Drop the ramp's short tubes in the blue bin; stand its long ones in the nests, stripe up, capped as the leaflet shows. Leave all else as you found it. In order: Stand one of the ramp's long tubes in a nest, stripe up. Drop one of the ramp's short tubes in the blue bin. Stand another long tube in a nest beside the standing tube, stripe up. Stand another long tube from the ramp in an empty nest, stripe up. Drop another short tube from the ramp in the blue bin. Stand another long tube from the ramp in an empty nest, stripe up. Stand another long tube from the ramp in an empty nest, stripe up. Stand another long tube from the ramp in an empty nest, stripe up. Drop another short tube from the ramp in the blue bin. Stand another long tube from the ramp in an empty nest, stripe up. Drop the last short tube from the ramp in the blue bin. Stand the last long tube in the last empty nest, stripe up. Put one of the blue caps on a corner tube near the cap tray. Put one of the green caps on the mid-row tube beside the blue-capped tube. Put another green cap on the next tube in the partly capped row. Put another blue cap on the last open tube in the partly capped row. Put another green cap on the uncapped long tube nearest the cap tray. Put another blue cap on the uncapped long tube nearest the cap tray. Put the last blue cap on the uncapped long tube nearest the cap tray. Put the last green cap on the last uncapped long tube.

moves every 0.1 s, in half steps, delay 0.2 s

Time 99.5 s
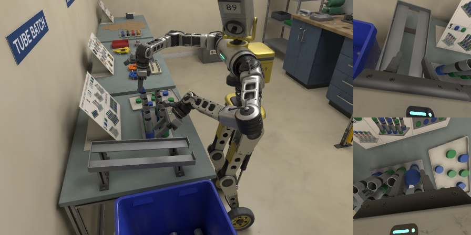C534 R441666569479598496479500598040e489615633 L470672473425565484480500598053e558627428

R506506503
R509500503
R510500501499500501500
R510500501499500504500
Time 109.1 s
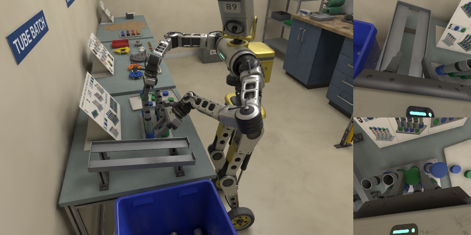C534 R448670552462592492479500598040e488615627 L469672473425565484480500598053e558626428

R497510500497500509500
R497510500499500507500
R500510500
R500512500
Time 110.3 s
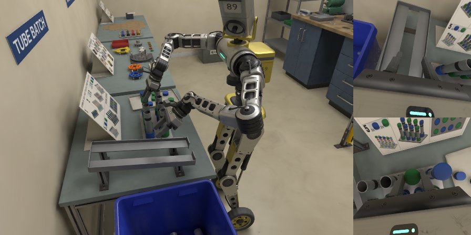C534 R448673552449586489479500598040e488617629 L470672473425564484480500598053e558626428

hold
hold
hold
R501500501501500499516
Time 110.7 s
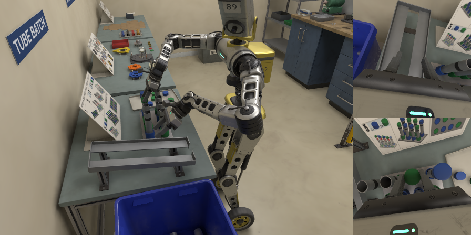C534 R447673552450586489479500598040e488618629 L469672473425565484480500598053e558626428

hold
R501500499
hold
R500496500
R500482503
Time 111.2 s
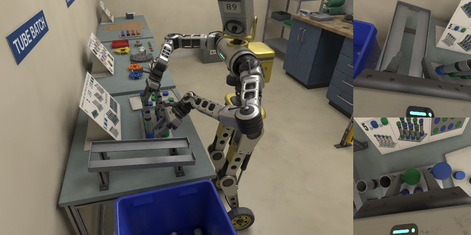C534 R448673552450586489479500598056e488618628 L469672473425565484480500598053e558626428

R502466513499502499500
R511454544499506499500
R517454577500508500500
R519480604501512499500e537484588
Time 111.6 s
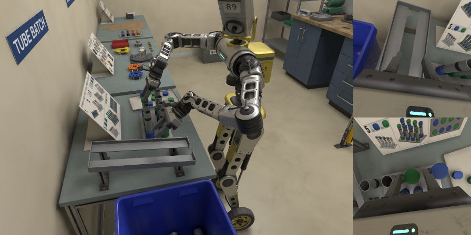C534 R448668554451586489480501598056e489615633 L469672473425565484480500598053e558626428

R517510618501514499500e547500592
R513534620501514499500e556512592
R508550619501514499500e563520585
R505562610501514499500e562526574
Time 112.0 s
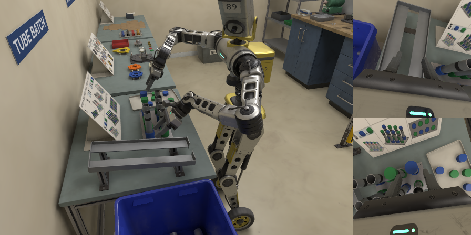C534 R452666578450587494489500599056e499614653 L469672473425565485480500598053e558626428

R502572605501512499500e559522559
R501580598500510500500e556522548
R501584592500510500500e552520541
R500584583500508500500
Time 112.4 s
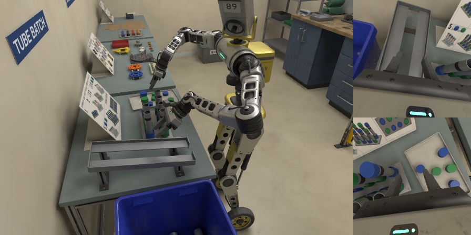C534 R453680602451587500499500600056e513619667 L469672473425565485480500598053e558626428

R497576572500506500500
R498556551501504499500
R499536533501504499500
R500516514
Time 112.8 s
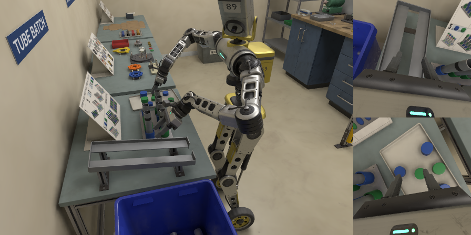C534 R452699620451587502504500600056e520623672 L469672473425565484480500598053e558626428

R500504503
hold
hold
hold
R500504500
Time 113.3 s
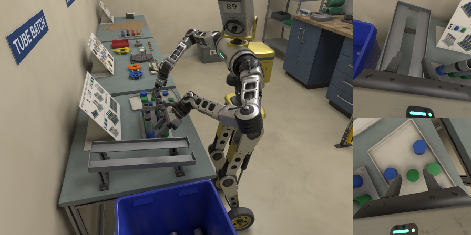C534 R452701622451587503505499600056e520624672 L469672473425565484480500598053e558626428

R497524500500500503500
R494542497499500504500
R496544499
R500534500
R500520500
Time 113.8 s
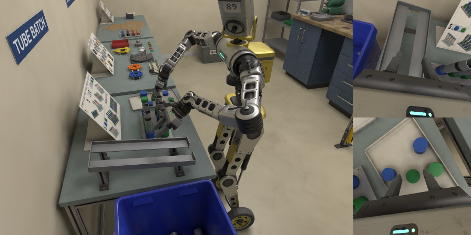C534 R451707622450586503505500600056e519627670 L469672473425565484480500598053e558626428

R500510500500498500460
R500504500500500500460
R500500500500500500460
R500500500500500500490
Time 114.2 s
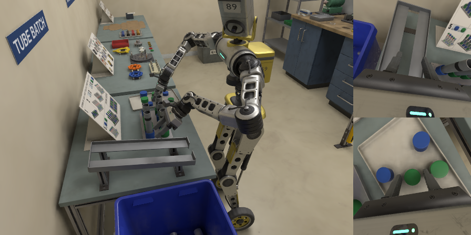C534 R451711622450586502505500600041e518628670 L469672473425565484480500598053e558626428

R500498500500500500490
R500484500500500500490
R500466497
R500440480500498497500e497474503
R499420460500498494500e486470495
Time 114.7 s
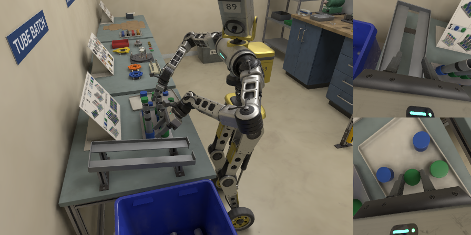C534 R451709622450586502505500600041e519627671 L469672473425565484480500598053e558626428

R500410442501496493500e476470488
R501410426501496493500
R500412419500496492500
R498414415500496492500
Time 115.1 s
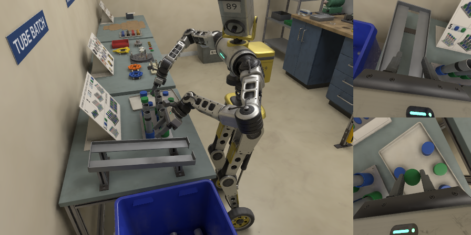C534 R452689610453588501502500600041e514620668 L469672473425565484480500598053e558626428

R499418411501496493500
R501424407
R501436398500498497500e442470425
R499448394500498497500e443472415
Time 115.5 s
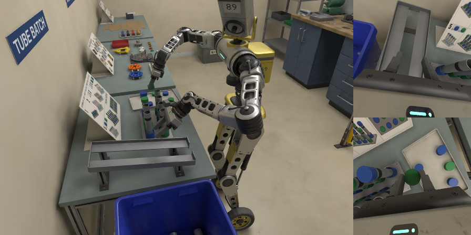C534 R452672592458591501500499600041e502615656 L469672473425565484480500598053e558626428

R497464387500498494500e447478405
R494480381500496492500e452486394
R493496380500492489500e461496388
R492508381500490486500
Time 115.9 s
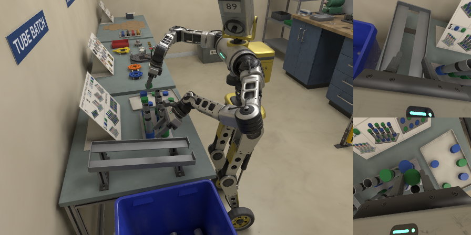C534 R451662565462593500498499600041e490610635 L469672473425565484480500598053e558626428

R489516390500490483500
R489522404500490483500
R491520428498492487500
R493516455498494490500
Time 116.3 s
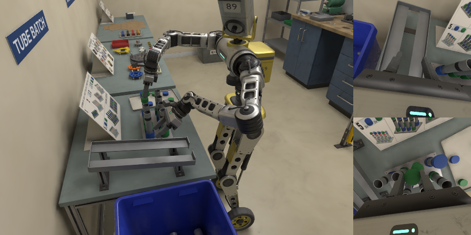C534 R450664543473596499491499600041e485612610 L469672473425565484480500598053e558626428

R497508480
hold
hold
R499500501
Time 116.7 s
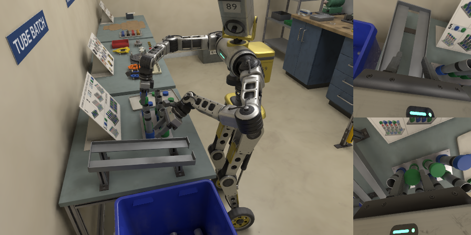C534 R449667534479598497488500599041e486614603 L469672473425565484480500598053e558626428

hold
R500506500
R500510500
R497512500
R499510499
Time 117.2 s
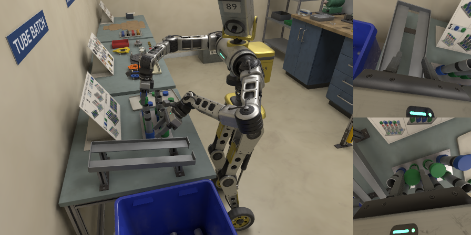C534 R449668534479598497488500599041e486614603 L469672473425565484480500598053e558626428

R506504500
R510500501
R509500503500500503500
R509500503500500506500
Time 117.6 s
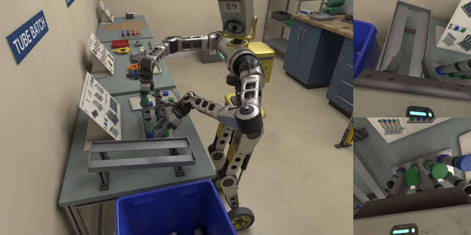C534 R449669534479598497488500599041e486615604 L469672473425565484480500598053e558626428

R510500501500500508500e499492513
R504502501498500517500e499490516
R501504501498500526500
R501508501498500526500
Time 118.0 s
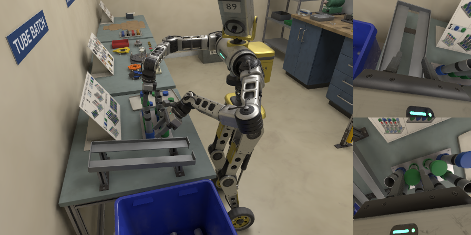C534 R451669535471596497488500599041e486614606 L469672473425565484480500598053e558626428

R500508500498500523500
R499508499498500520500
R499510499497500514500
R497510500497500509500
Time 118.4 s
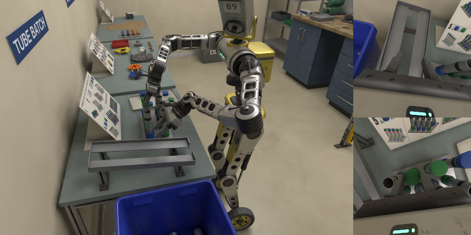C534 R451671535455589495488499599041e485614609 L469672473425565484480500598053e558626428

R497510500499498504500
R500512500
R500512500501500501500
R500510500
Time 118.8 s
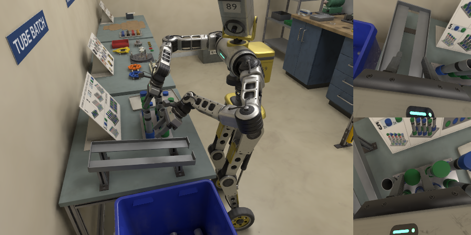C534 R451673534450587493487500599041e485616609 L469672473425565484480500598053e558626428

R499516501
R499522501
R499526501
R497500500500500500500
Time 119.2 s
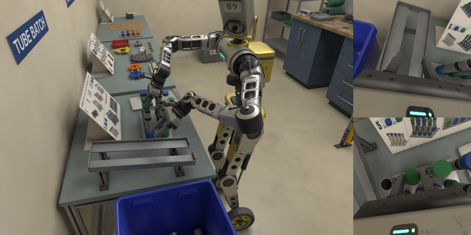C534 R451673534449586494487500599041e485616609 L470672473425564484480500598053e558626428

R499500501501500499500
hold
R500500500500500500500
hold
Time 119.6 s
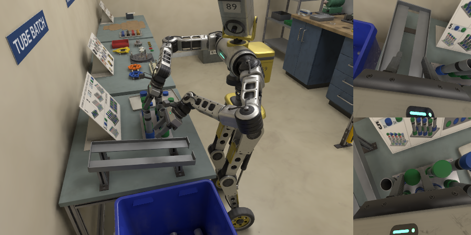C534 R451673534450586494487500599041e485616609 L469672473425565484480500598053e558626428

hold
R500500500500500500516
hold
hold
hold
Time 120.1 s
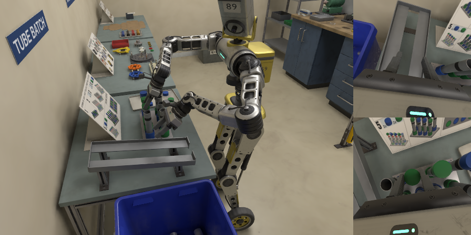C534 R451673534449586494487500599056e485616609 L469672473425565484480500598053e558626428

R501498501
R500482503
R500464511
R501454548501496499500
R503454586500494497500
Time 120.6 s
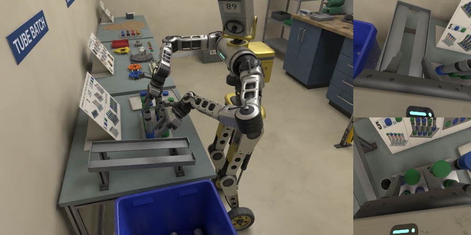C534 R451671535449586494487500599057e485614611 L469672473425565484480500598053e558626428

R503470613499494499500e521478617
R503490627501494499500e534490627
R502504632501494499500e548500626
R500518630e559506620
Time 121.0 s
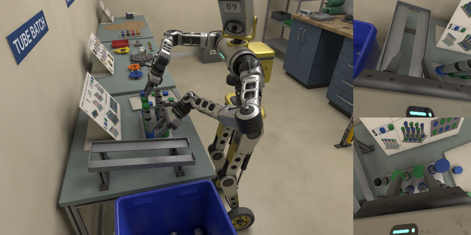C534 R451663559451586491482500598057e490610635 L469672473425565485480500598053e558626428

R497538625501498499500
R493556615501498499500
R488582599
R485598582500500500500
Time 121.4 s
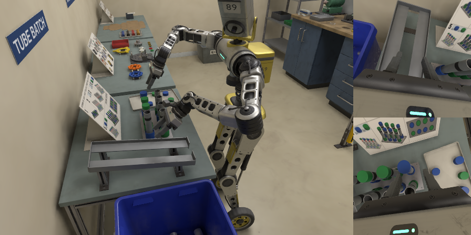C534 R451669583451587490480500598057e504614658 L469672473425564485480500598053e558626428

R483604564e526532522
R484600548e514526511
R488578533
R491552519
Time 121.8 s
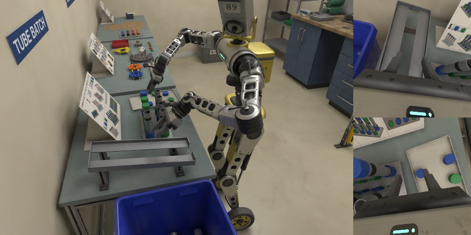C534 R447690600452587490480500598057e510622664 L469672473425565484480500598053e558626428

R496524507
hold
R500500500
hold
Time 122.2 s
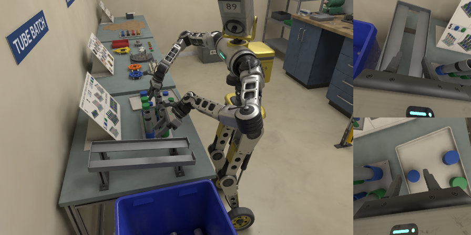C534 R446700604452587490480500598057e510624664 L469672473425565484480500598053e558626428

R500504500500498500500
R499522499
R497540500
R499542499
